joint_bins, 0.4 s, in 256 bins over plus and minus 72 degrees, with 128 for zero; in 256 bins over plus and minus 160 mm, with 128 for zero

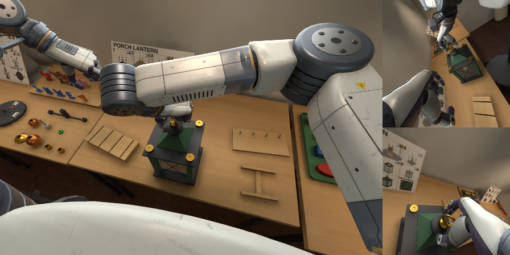R joints 97 -14 -94 97 73 -113 141, 395 137 1055, 0 1 -100, 83 -56 -1, 54, tips 15 12 124, 24 81 126, 7 81 125, -10 41 65, -22 40 59. L joints 79 87 -70 103 123 -80 -61, 426 394 1103, 0 0 -100, -25 97 0, 37, tips 15 -11 113, 15 -82 113, 6 -43 74, -10 -40 66, -22 -39 60. Torso joints 750. Base. Head 14 55. Camera 120 17 1450, 56 14 -82, 24 -97 0

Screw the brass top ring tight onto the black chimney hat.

136 131 128 133 128 137 115 144 128 128 128 128 128 128 128 128 128 128 128 128 128 127 128 128 128 128 128 128 128 128 97 128 128 128 128 128 128 128 128 128 128 128 128 128 128 128 128 128 128 128 128 128
